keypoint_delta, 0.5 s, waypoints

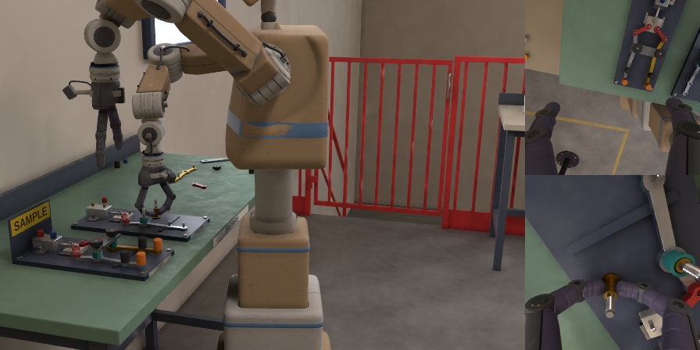R -293 595 1688, 0 100 0, -71 0 -70, 10, tips 0 -16 130, 0 11 130. L -315 321 1309, 0 100 0, 3 0 100, 126, tips 0 75 146, 0 -74 147. Base. Camera 1472, 0 27 96, 100 0 0

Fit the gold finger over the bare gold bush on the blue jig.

R500460502515500515486500487t500491500i500512500 L500500500 B500500500
